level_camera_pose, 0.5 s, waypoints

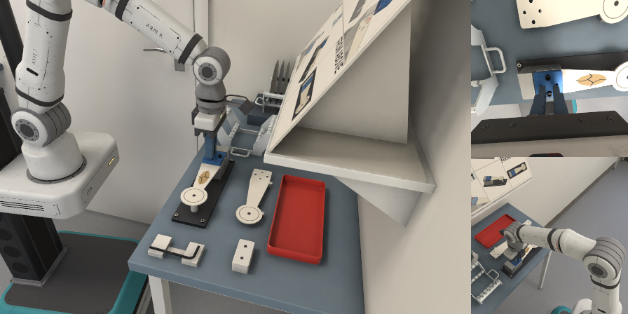R -43 476 705, -1 100 0, -25 0 -97, 12. Camera 553, 2 57 82, 100 -4 0
R489619426499600500475500403012

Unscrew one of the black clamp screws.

R486619428499600500475500403012
